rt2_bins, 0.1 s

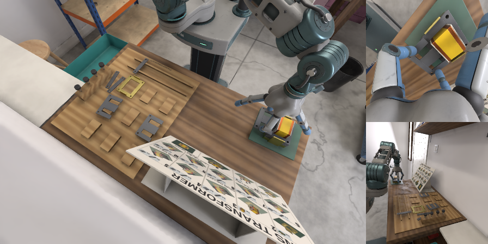R 371 454 72, 1 0 -100, 100 4 1, 72, tips 0 -46 157, 127 0 136, 0 45 158, -112 0 148. Base. Camera 758 335 617, -37 -21 -91, -51 86 1

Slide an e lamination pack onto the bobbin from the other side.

0 128 129 128 128 128 128 165 128 128 128 128 128 128 128 128 128 128 128 128 128 128 128
